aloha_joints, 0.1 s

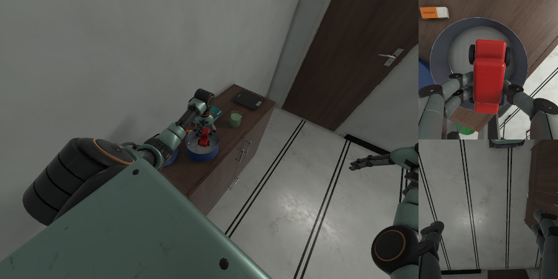R joints 57 0 58 0 -115 -90, 657 -237 302, 0 0 -100, 0 100 0, 126, tips 0 -75 146, 12 74 147, -12 74 147. L joints 24 28 77 26 -103 114, 526 435 141, -1 0 -100, 51 -86 -1, 32, tips 0 25 145, 12 -25 146, -12 -25 147. Torso joints 892. Camera 113 51 788, 48 41 -78, 65 -76 0
[0.420, 0.485, 1.347, 0.448, -1.795, 1.998, 0.26, 0.000, 0.025, 0.145, 0.012, -0.025, 0.146, -0.012, -0.025, 0.147, 0.992, 0.000, 1.019, 0.000, -2.010, -1.571, 1.00, 0.000, -0.075, 0.146, 0.012, 0.074, 0.147, -0.012, 0.074, 0.147, 0.892]

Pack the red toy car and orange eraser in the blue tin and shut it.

[0.414, 0.461, 1.277, 0.420, -1.723, 1.974, 0.14, 0.000, 0.004, 0.138, 0.012, -0.008, 0.142, -0.012, -0.008, 0.142, 0.992, -0.001, 1.021, 0.000, -2.011, -1.571, 1.00, 0.000, -0.075, 0.146, 0.012, 0.074, 0.147, -0.012, 0.074, 0.147, 0.892]
